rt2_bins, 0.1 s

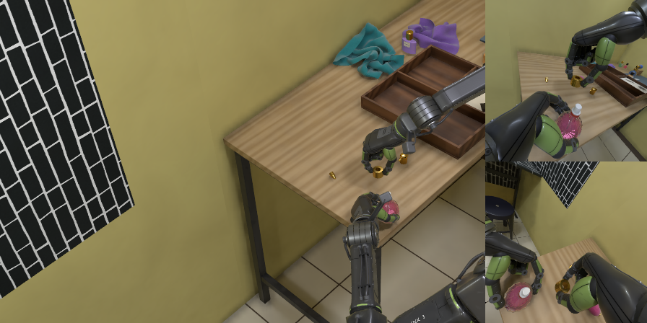R 540 -5 109, -1 0 -100, 87 50 0, 11, tips 16 29 124, 15 65 126, 7 45 62, -10 43 56, -22 42 50. L 478 34 35, -13 -78 -62, -99 17 0, 49, tips 15 -14 124, 24 -77 125, 6 -80 126, -10 -43 56, -22 -42 51. Base. Camera -341 1044 1484, 59 -42 -69, -66 -74 -12

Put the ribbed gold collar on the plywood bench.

0 137 124 124 128 128 120 255 128 128 128 128 128 128 128 128 128 128 128 128 128 128 128 128 128 128 128 128 128 164 128 128 128 128 128 128 128 128 128 128 128 128 128 128 128 128 128 128
